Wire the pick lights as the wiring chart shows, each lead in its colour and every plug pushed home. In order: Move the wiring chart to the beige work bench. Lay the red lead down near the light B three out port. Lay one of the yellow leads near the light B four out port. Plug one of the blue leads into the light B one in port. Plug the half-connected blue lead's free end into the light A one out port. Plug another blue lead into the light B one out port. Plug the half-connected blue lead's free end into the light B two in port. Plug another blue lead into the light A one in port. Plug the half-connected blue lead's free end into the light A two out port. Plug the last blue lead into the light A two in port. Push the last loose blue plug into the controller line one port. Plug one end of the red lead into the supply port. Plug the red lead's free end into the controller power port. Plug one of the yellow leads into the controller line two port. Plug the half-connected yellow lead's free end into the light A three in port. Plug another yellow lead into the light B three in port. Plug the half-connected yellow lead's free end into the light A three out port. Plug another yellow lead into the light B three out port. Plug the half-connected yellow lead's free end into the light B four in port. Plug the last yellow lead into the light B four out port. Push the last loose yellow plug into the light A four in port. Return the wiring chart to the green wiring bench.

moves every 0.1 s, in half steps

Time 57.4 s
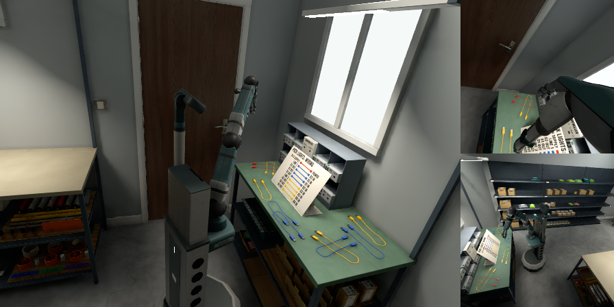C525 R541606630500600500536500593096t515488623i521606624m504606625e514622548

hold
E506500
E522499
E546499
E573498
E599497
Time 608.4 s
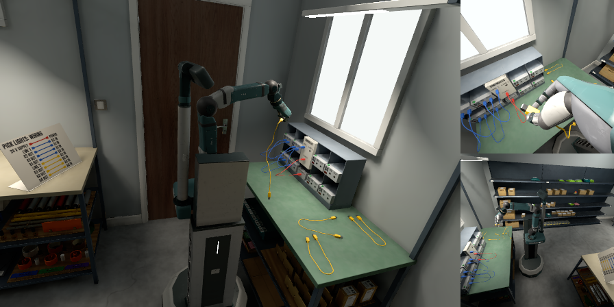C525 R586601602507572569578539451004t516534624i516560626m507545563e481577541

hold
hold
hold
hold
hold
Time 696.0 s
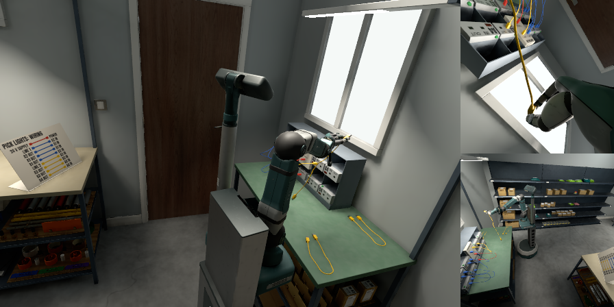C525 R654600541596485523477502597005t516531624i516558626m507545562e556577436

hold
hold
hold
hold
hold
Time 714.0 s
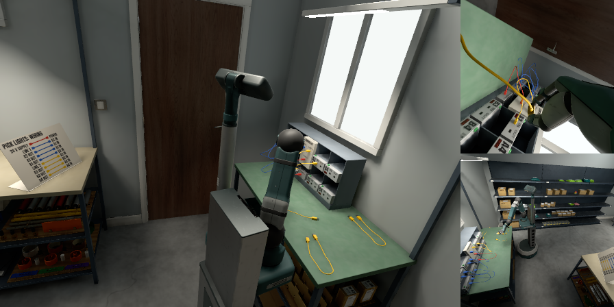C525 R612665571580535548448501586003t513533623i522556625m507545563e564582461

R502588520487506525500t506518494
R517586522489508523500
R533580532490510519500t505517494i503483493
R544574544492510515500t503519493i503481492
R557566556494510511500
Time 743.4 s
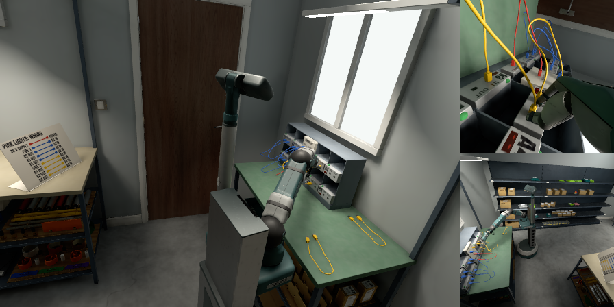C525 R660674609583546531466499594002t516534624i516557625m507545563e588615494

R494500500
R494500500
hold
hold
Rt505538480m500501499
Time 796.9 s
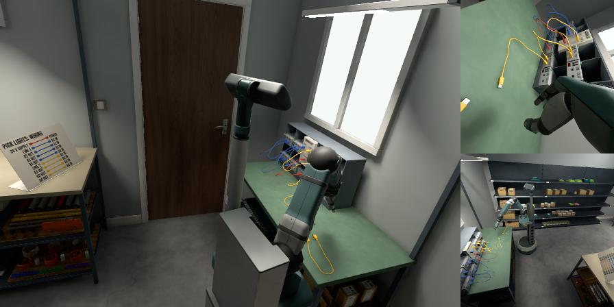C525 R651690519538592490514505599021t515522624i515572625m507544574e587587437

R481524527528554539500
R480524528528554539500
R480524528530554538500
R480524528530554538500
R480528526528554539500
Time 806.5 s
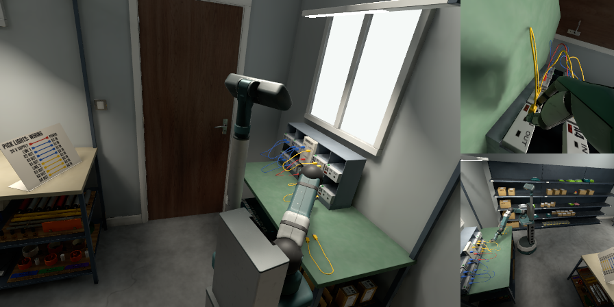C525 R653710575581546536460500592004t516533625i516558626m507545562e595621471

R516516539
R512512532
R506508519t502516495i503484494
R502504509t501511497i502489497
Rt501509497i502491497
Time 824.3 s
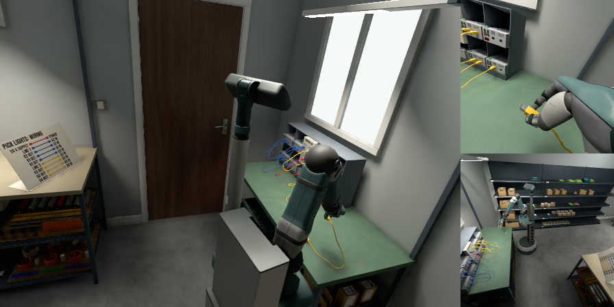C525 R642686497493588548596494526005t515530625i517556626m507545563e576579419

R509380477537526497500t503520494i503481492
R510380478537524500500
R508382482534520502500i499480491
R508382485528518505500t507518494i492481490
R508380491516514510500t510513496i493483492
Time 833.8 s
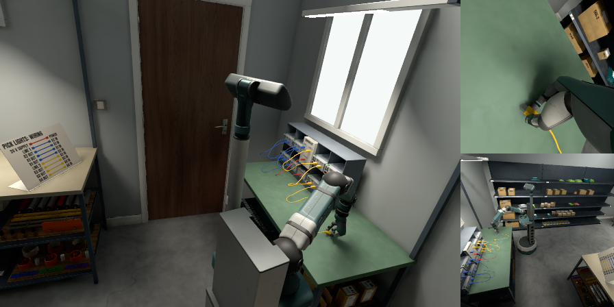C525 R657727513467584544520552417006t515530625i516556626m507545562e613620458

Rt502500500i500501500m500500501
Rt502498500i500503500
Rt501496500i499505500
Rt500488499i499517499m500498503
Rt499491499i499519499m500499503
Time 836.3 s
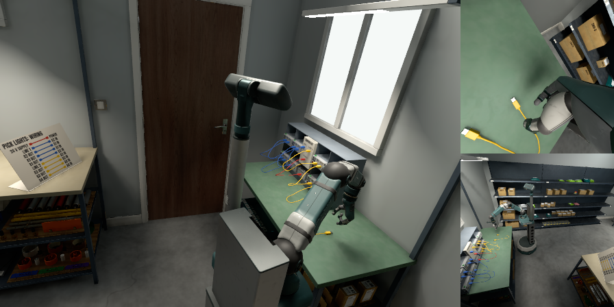C525 R658699511464582545531556423021t516521624i515572626m507543574e607606450

R490490522521438487500
R487498525521432484500
R488502526520430483500
R487502527517428480500
R487500527514428477500
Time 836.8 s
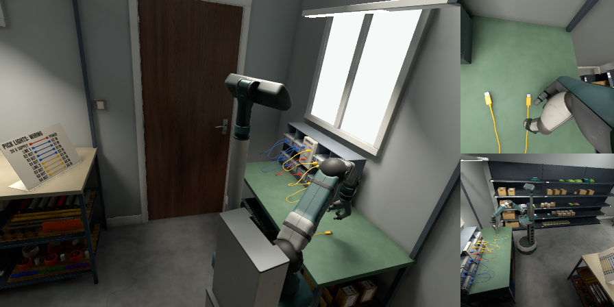C525 R655699517450581531576558469021t516521624i515572626m507543574e603601448

R485502526513428475500
R484502527512428474500
R481500527509430471500
R480500526508432469500
R481502524506432468500
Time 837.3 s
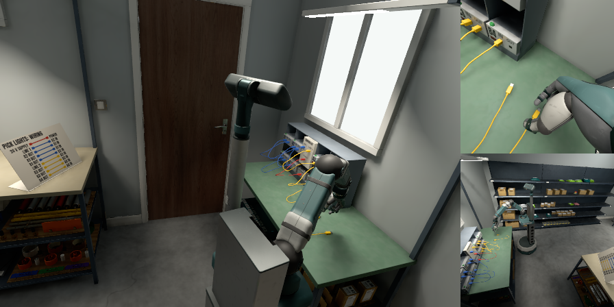C525 R651699523458590509588539526021t516521624i515572626m507543574e598598448

R480502526504432465500
R480502526504432462500
R478502527503434460500
R477502525501436459500
R476504524500438457500
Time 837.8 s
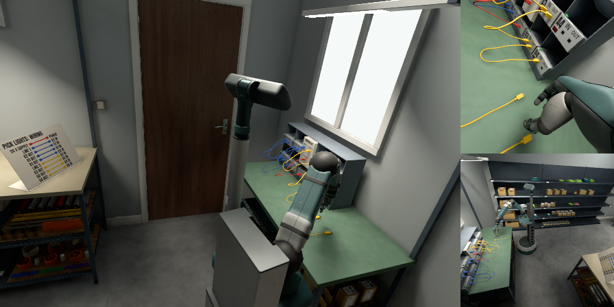C525 R647700530496600494558507581021t516521624i515572626m507543574e593596448

R477506523499440453500
R477506523498440452500
R477506523498442449500
R477506523499444448500
R477506520498448446500
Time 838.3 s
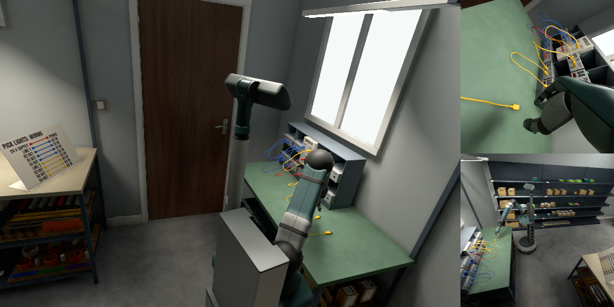C525 R643701536543590504505494600021t516521624i515572626m507543574e589595449

R477508520495448443500
R479510521497452442500
R483516520498460446500
R488526516498468452500
R495540512498478464500
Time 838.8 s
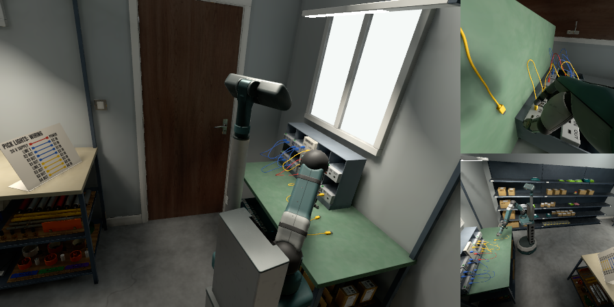C525 R640703542575562525466504594021t516521624i515572626m507543574e588598455

R504550510499488477500
R509552508
R510548502500500497500
R506534500
R504518502
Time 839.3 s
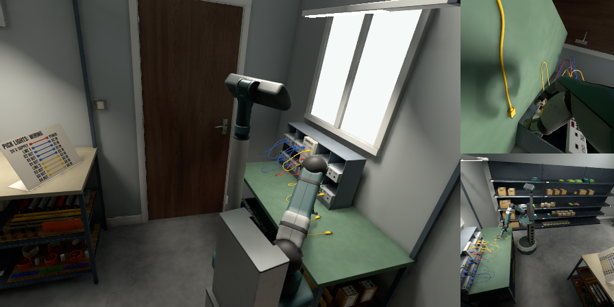C525 R641716544581551530460510591021t516521624i515572626m507543574e592608463

hold
hold
hold
R507508502
R517520504500502500500
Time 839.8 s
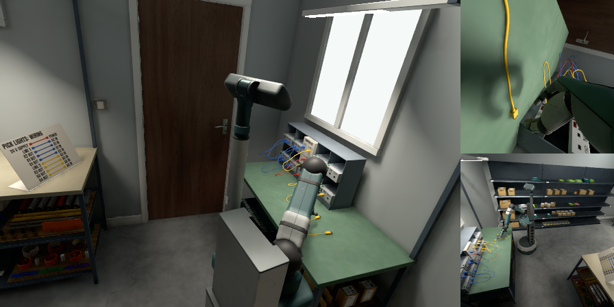C525 R643718545581551530460510591021t516521624i515572626m507543574e592609464

R525526505500504500500
R527528506500504500500
R525528507
R524528506500502500500
R518522503500502500500
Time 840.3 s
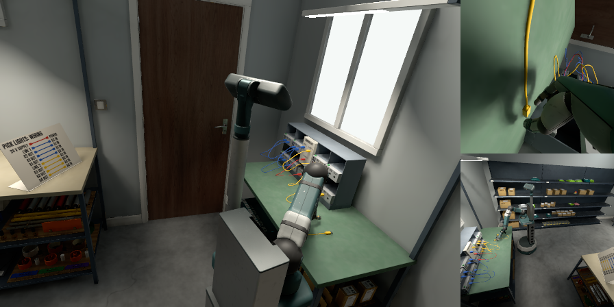C525 R649726546582551527463510592021t516521624i515572626m507543574e597616467

R513518502500502500500
R507514502
R504510502
R503504500
hold
hold
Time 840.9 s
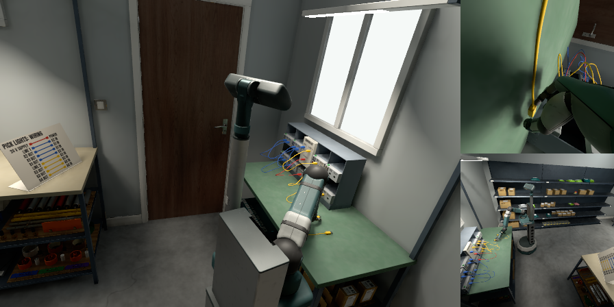C525 R651728547582550527464510593021t516521624i515572626m507543574e598619468

Rt500504500i500494500
hold
Rt499504500i500493500
Rt500504500i501493500
Rt500504500i501492500
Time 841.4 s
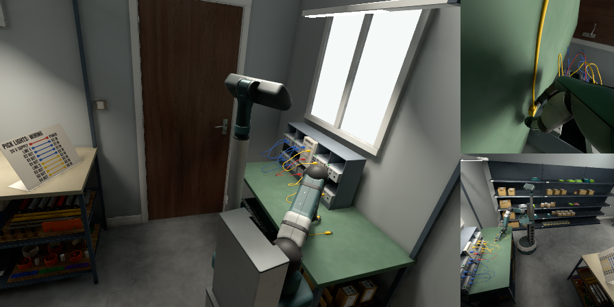C525 R651728547582551527464510593013t515527624i515565626m507543574e598619468

Rt500505500i501492499
Rt500505500i501491499
Rt500505500i501492500
Rt500501499i501498499
Rt501509497i502491496m500500499
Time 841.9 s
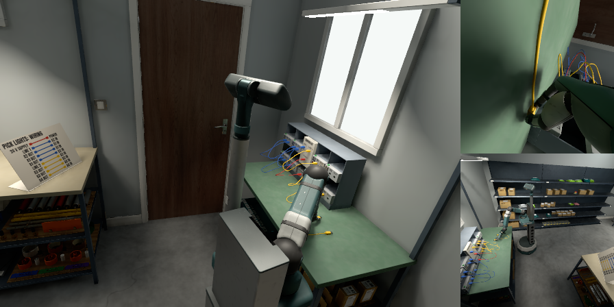C525 R651728547582551527464510593006t515530625i516558626m507543574e598619468

Rt501517495i503484493m500500497
Rt502521493i504480491
Rm500500497
Ri502479491m500500497
Rm500500497
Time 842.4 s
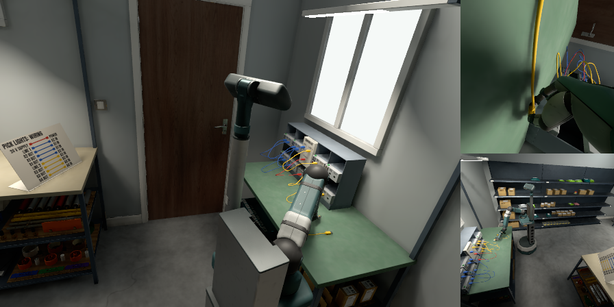C525 R651727547582550527464510593002t512533623i521557625m507544569e598619468

Rt506519494i497480491m500500497
hold
Rt506515495i499483493m500500498
Rt502505499i497493498m500500501
Rt500499500i499502500
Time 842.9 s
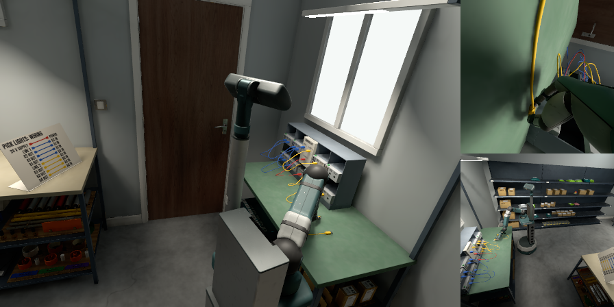C525 R651728547582550527464510593003t512532624i520557626m507544566e598619468

Rt499497500i500504500
Rt500496499i501506500
Rt502494500i499512501m500500503
Rt503494500i498513501m500500505
Rt502498501i497515501
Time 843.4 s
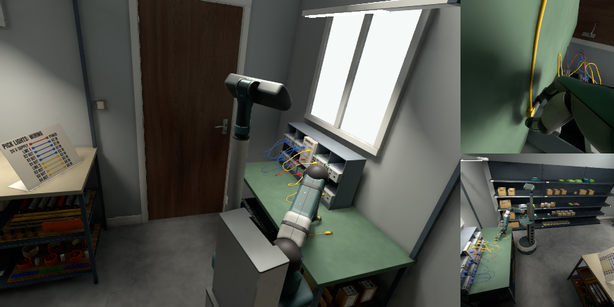C525 R651728546582550527464510593014t514524624i518564625m507543571e598619468

Rt501501501i495513501m499500503
Rt501502500i496510500
Rt501507500i498502501m500500502
Rt500507500i500497501m500500501
Rt500505500i501495500
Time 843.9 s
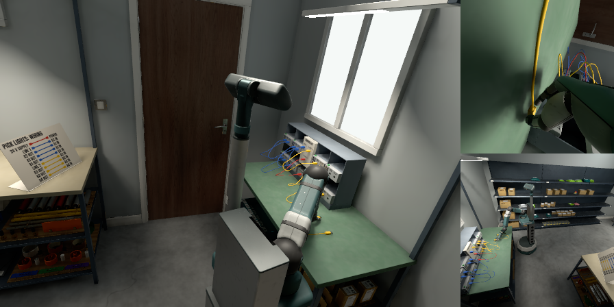C525 R651729547582551527464510593012t515530625i514572626m506543574e598619468

Rt500505500i501492500
Rt500505500i501492500
Ri501493500
Rt500505500i501492500
Rt500503500
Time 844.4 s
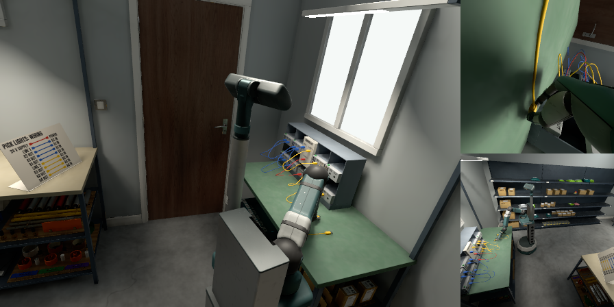C525 R651728547582551527464510593003t515535625i515564627m506543574e598619468

Rt501507497i502490497m500500499
Rt502515494i503483494m500500497
Rt503521491i504478491
Rt502521492m500500497
Rm500500497
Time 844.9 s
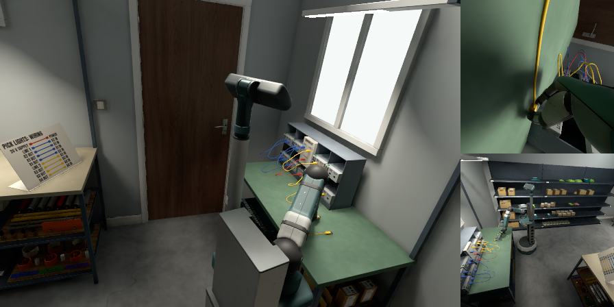C525 R651728547582550527464510593001t515537624i516562626m506543571e598619468

Rm500500497
Rm500500497
hold
Rm500500497
R500500500
R500488500m500500497
R500472500
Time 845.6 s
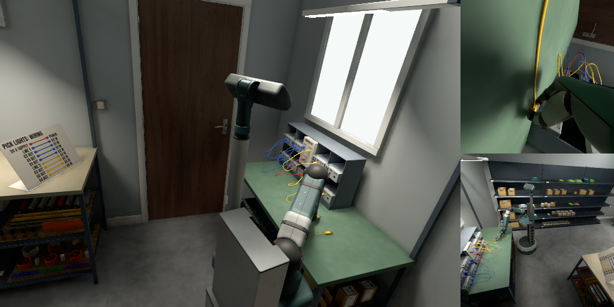C525 R651728547582551527464511593001t515537624i516562626m506544565e598619468

R500458500t502515495i501485495m500501498
R501450502t502509497i501490497m500501498
R503446503i501490497
R504448505
R504462502t501510497
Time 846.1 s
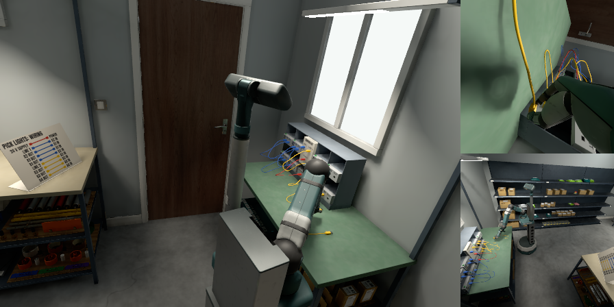C525 R651715547582551527464510593002t516536624i516562626m506545563e595610463

R504480502
hold
R500498500
hold
hold
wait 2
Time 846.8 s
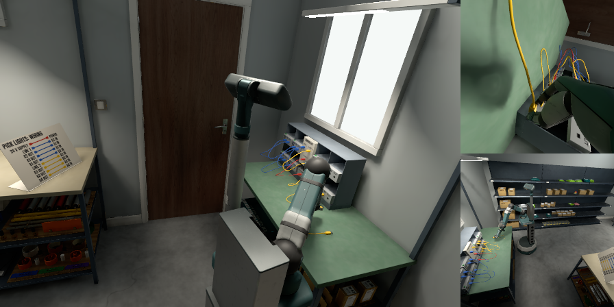C525 R652712548582551527464511593002t516536624i515562626m506545563e595608462

R504484523505502503500
R509472547508502506500
R515480556508502506500
R517494556507502505500
R520506554t501511497i502489497
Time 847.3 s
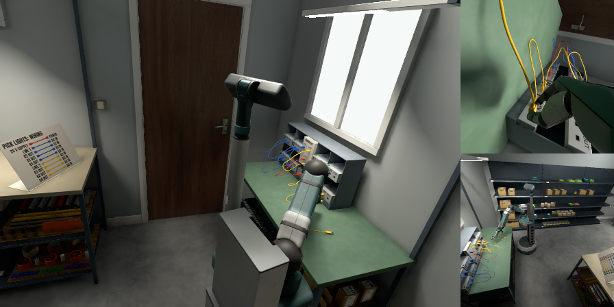C525 R655708560580553528465503594002t516536624i515562626m506545563e595612465

R521514551503500500500t501513496i502486496
R518518542t501515495i502484495
R515518529t501517494i502482494
R510512518t501515495i502484495
R504506510t501512496i502486496
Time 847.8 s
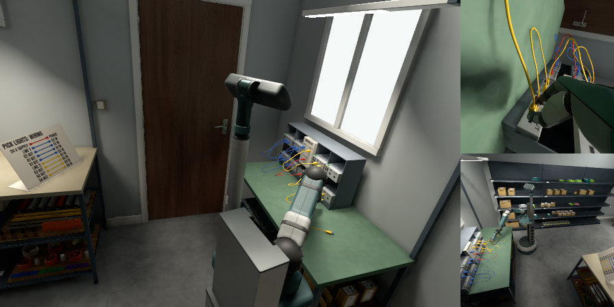C525 R660712569580552528465503594002t515537624i515562626m506545562e598622470

Rt501509497i502489497
hold
hold
R512500508500502500500
R526500515
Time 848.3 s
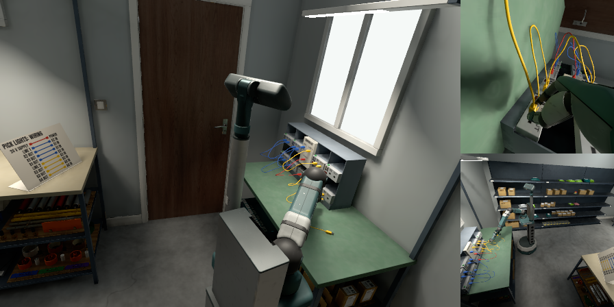C525 R662712571580552528466503594002t515536624i516563626m506545562e598623471

R529502515500504503500
R522498513
R512498508
R507500505
R504500502
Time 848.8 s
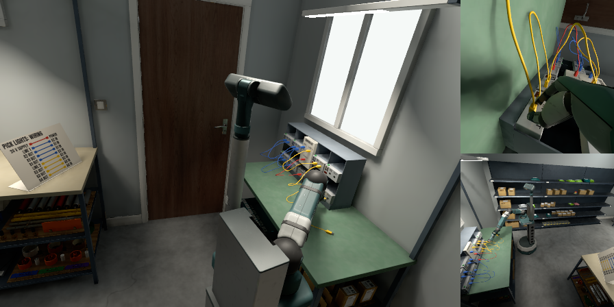C525 R666713573580553526467502594002t515536624i516563626m506545562e600627472

hold
hold
R500498500500500500500
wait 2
R503500500
R505502503
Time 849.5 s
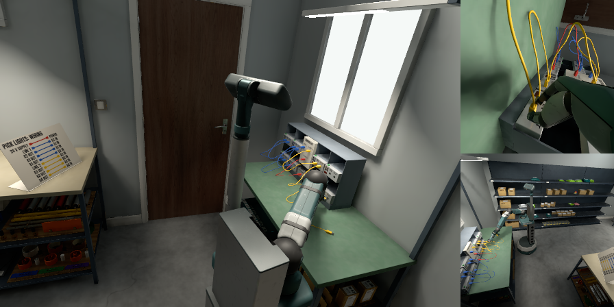C525 R666712573580553526467502595002t515536624i516563626m506545562e601627472

R507502505
R504500505
R503500503
R504500502
hold
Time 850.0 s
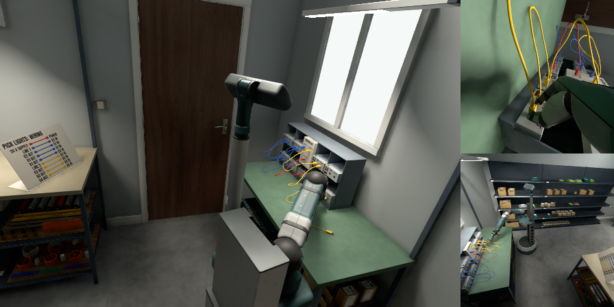C525 R668713574581553526468503595002t515536624i516563626m506545562e601629472

R503498497
R502496499500500500500
R501496502
R501498504
R500502506
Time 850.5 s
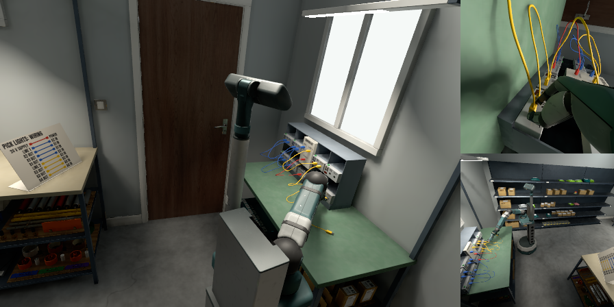C525 R668712574581553526468503595002t516536624i516563626m506545562e601629472

R500504503
R500504500
R503502497
R505500496
R504498499
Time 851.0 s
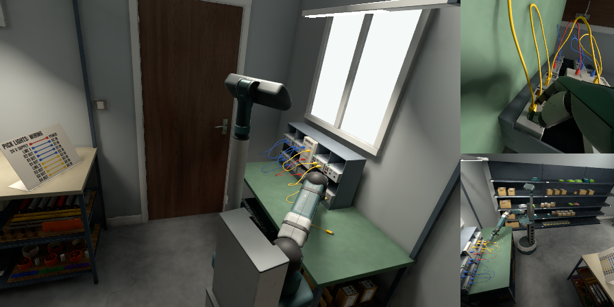C525 R668713574581553526468503595002t516536624i516563626m506545562e601629472

R504498502
R504498502
R504498502t501511497i502487496
R504500502t501513496i502485495
Rt501515495i502483494
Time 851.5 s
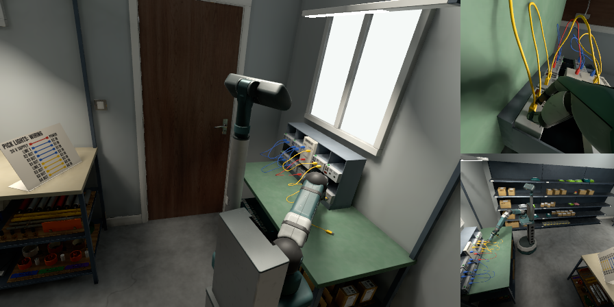C525 R669713575581553526468503595002t516536624i516562626m506545562e601630472

Rt502518494i503481493
Rt502520493i504480492
Rt502525490i504475489
R503500503t504535482i506464481m500500501
R504500505t504537480i503463479
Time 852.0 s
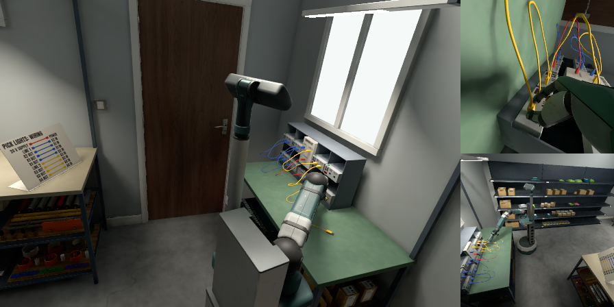C525 R669712575581553526468503595001t518536624i523561626m506545562e602630472

R504500505500500500500t503538479
R507496502m500501500
R509496498500502500500
R511498498
R511502498t504536480
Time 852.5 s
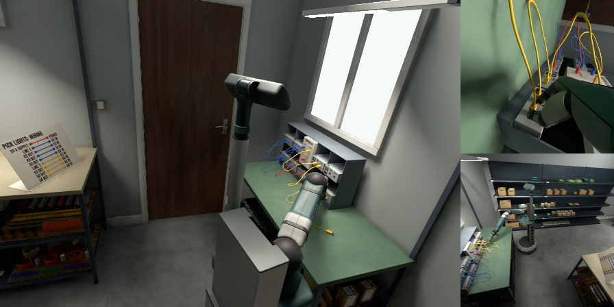C525 R669712575581554525468503595001t517538624i516562626m506545563e602630472

R511506501
R512506505
R512502508
R514500509
R514498509
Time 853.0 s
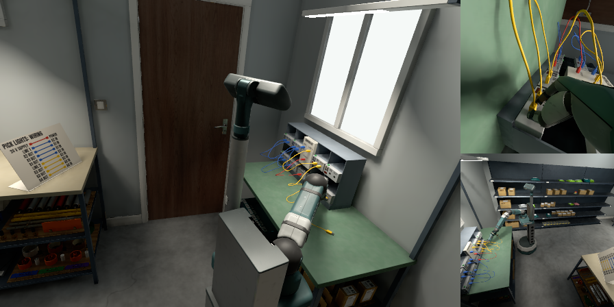C525 R671713576581553525469503595001t517538624i516561625m506545563e602632473

R514496507
R514496504
R515498505
R518500506
hold
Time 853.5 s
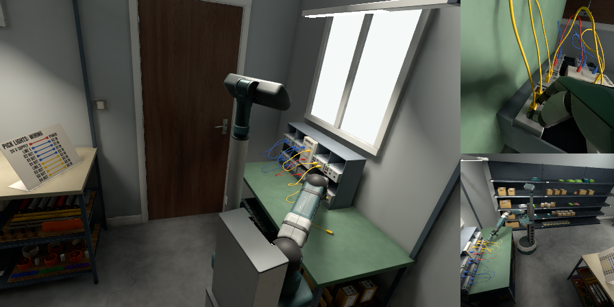C525 R671713576581554525469503595001t518538624i516561625m506545563e603633473

hold
R510500502
R502500499
R500498497
R500498497
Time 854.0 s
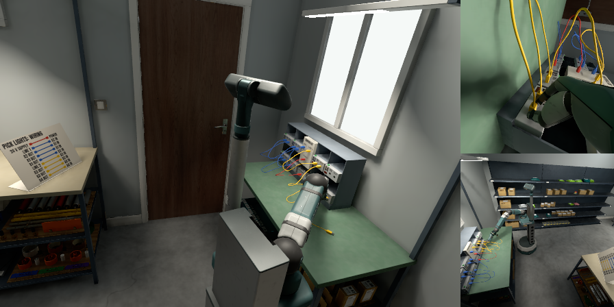C525 R671713576581553525469503595001t517538624i516562626m506545563e602631473

R500498497
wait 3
Rt503529486i505470486
Rt501510497i502489497
Rt500499500i500501500
Rt500497500i499503500
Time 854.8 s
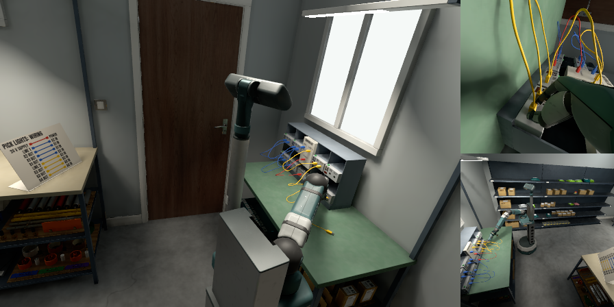C525 R671713576581553525469503595004t517536624i516564626m506545563e602631473

R502498499t500495500i499504500
Rt499490500i499505499m500499505
Rt499492500m500500505
Rt499495500i500500499m500499505
Ri500498500
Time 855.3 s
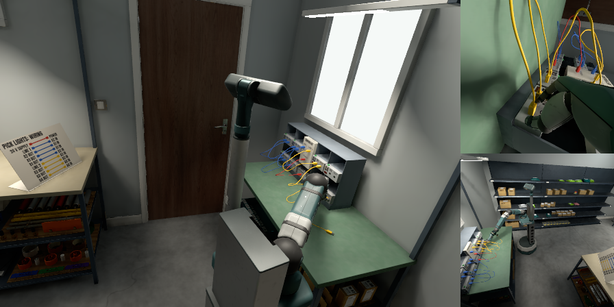C525 R671712575581553525469503595015t516527624i515568625m506544568e602631472

R495494497500500500500m500498505
R488488495m500499505
R478478493500498500500
R468470491500496500500
R463462487500496500500m500501501
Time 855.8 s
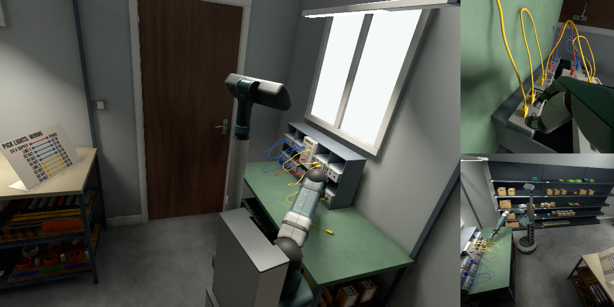C525 R665707574580553527467502594013t515526624i515567625m507543573e600625471

R463460487500496500500
R471470491
R483484493498498501500
R495494497
hold
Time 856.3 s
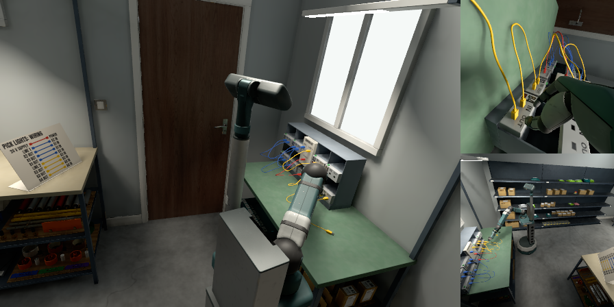C525 R660701572580553528465503594014t515527624i515567625m507544574e596617468

hold
R490488479t500495500i500505500
R479476460
R470466444
R469466437
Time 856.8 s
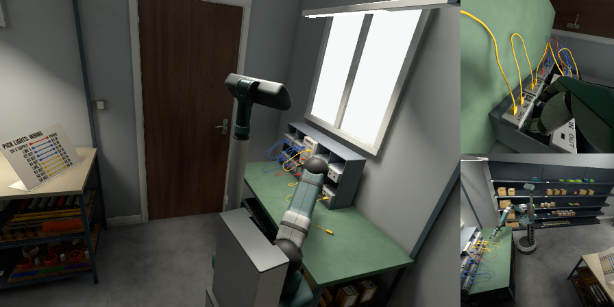C525 R654696563580553529465502594021t515522624i515571625m507544574e594609463

R466464434
R465460430
R464460428
R465462427
R468470427497502503500
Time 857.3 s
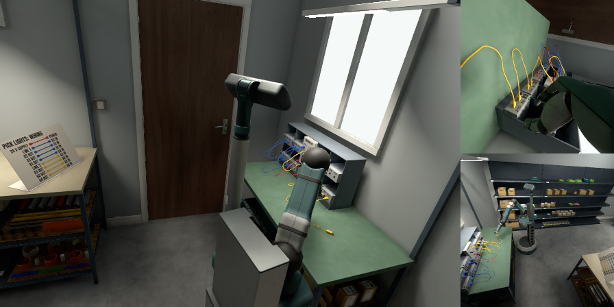C525 R644686544580553529465502594021t515522624i515572625m507544574e586593449

R474482424493502504500
R479502421487504506500
R486520417482506510500
R492536417478506514500
R496546419473508515500
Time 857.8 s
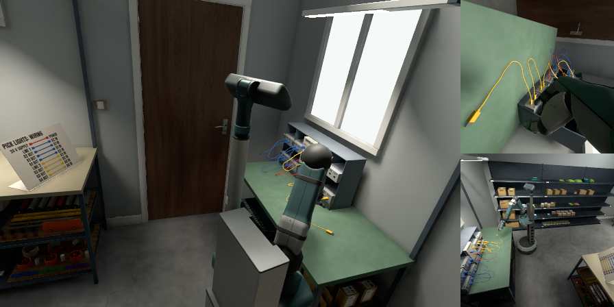C525 R639690522576563517468514594021t515522624i515572625m507544574e581585437

R499544429475508514500
R500536445481506511500
R500524463488504508500
R501514480493502504500
R502504490497502503500
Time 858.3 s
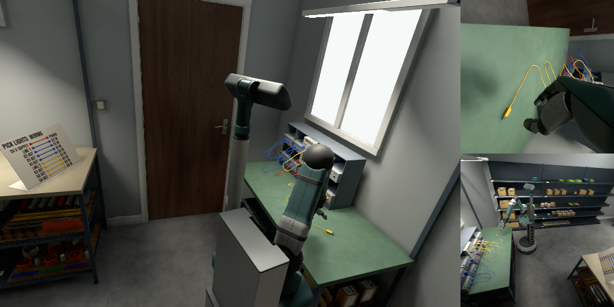C525 R638698510571570506470523593021t515522624i515572625m507544574e581584434

hold
R500500500
hold
hold
hold
R514500504505516512500
